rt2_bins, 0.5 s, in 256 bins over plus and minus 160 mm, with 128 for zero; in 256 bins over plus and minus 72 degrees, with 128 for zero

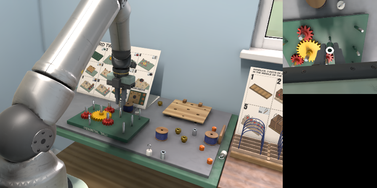R 592 106 105, 0 0 -100, 0 -100 0, 17. Base. Camera -250 -387 539, 84 40 -38, 44 -89 5

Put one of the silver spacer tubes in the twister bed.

0 128 128 110 128 128 128 255 128 128 128
